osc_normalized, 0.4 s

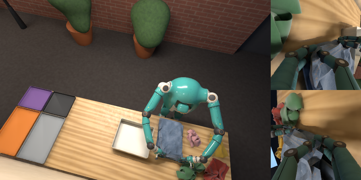R 614 -88 860, 16 71 -69, 16 -71 -69, 0, tips 0 -6 146, 12 3 146, -12 5 148. L 617 72 863, 16 -71 -69, -16 -70 69, 0, tips 0 8 146, 12 -5 147, -12 -8 147. Base. Camera 833 -421 2483, -48 -6 -87, -22 97 5

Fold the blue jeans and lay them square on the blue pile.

[-0.076, 0.007, 0.216, 0.006, -0.087, -0.004, 1.00, 0.000, -0.058, 0.051, 0.000, 0.048, 0.032, 0.000, 0.049, 0.035, -0.079, 0.001, 0.202, 0.005, -0.088, 0.004, 1.00, 0.000, 0.000, 0.000, 0.000, 0.000, 0.000, 0.000, 0.000, 0.000, 0.000, 0.000, 0.000]
